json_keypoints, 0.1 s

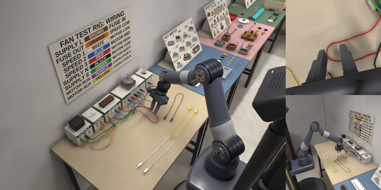R 526 -71 892, 10 37 -92, 97 -25 1, 26. Base. Camera -7 726 1906, 45 -58 -68, -79 -61 0
{"arm": {"points": [514.1, -115.4, 1002.6, 503.8, -65.5, 891.5, 548.2, -76.8, 891.8]}, "base": [0.0, 0.0, 0.000]}

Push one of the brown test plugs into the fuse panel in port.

{"arm": {"points": [492.5, -160.8, 991.1, 468.5, -116.3, 879.9, 514.2, -115.4, 879.8]}}
